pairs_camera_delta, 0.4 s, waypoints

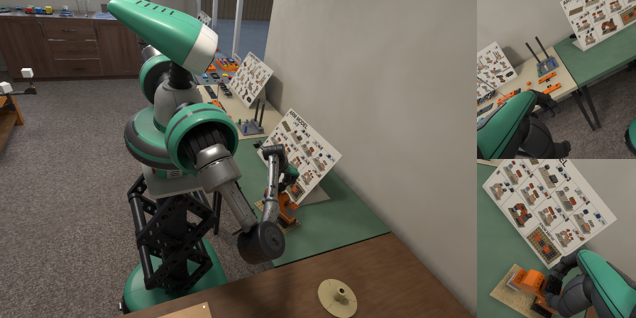R 170 104 1095, -12 83 54, 78 -26 57, 25, tips 15 26 124, 23 66 126, 7 66 125, -10 43 56, -22 41 51. L -345 -229 1460, -1 87 49, -91 19 -37, 50, tips 15 -14 124, 24 -79 125, 7 -79 125, -10 -40 66, -21 -39 59. Base. Camera 884, 11 -79 -60

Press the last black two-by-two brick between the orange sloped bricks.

R: position x=+1 y=+2 z=+2 rotation rx=+0.2 ry=+0.2 rz=+0.3 grip=-14 thumb thumb_x=+3 thumb_y=+30 thumb_z=-11 index index_x=-2 index_y=-16 index_z=-5 middle middle_x=-1 middle_y=-16 middle_z=-6 ring ring_x=+0 ring_y=-1 ring_z=+0 little little_x=+0 little_y=+0 little_z=+0 | L: position x=+0 y=+0 z=+0 rotation rx=+0.2 ry=-0.4 rz=+0.0 grip=+1 thumb thumb_x=+0 thumb_y=+0 thumb_z=+0 ring ring_x=+0 ring_y=+0 ring_z=-1 little little_x=+0 little_y=+0 little_z=+0 | base forward=+0 left=+0 turn_left=-0.1
